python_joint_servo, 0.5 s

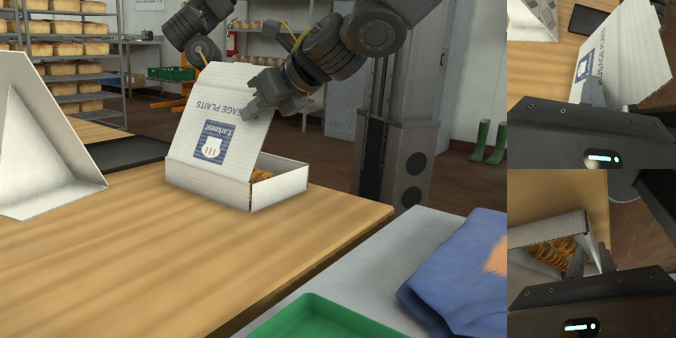R joints 49 11 -83 91 -66 -18 36, 342 51 69, -24 43 -87, -87 -50 -1, 26. L joints 61 71 -120 123 8 -4 -132, 375 249 166, 39 -72 -57, -88 -48 0, 0. Torso joints 887. Base. Camera 611 986 305, -31 -90 -30, -95 31 3
right.servo_j([0.858, 0.186, -1.445, 1.584, -1.154, -0.307, 0.623])
right.gripper.move(0.026)
left.servo_j([1.066, 1.248, -2.087, 2.145, 0.133, -0.065, -2.298])
left.gripper.move(0.000)
torso.move(0.887)
base.move(0.000, 0.000, 0.000)

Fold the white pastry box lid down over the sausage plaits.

right.servo_j([0.855, 0.446, -1.348, 1.607, -1.011, 0.072, 0.169])
right.gripper.move(0.042)
left.servo_j([0.989, 1.219, -2.103, 2.154, 0.209, -0.102, -2.360])
torso.move(0.886)
